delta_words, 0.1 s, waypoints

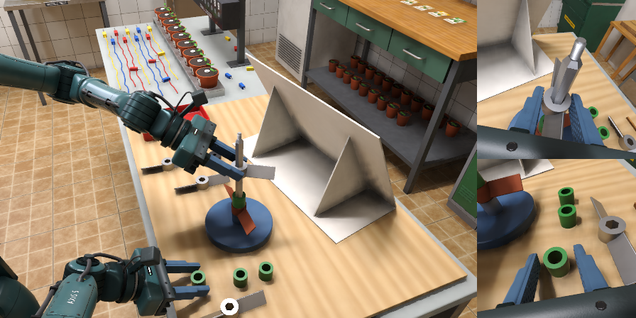R -76 624 404, 80 50 35, 40 0 -92, 44. L 1 471 552, 85 51 -14, -16 1 -99, 33. Camera 656, 0 63 77, 100 0 0

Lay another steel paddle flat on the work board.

R right 0 L left 2 up 30 away 2 tipaway 0 close 33
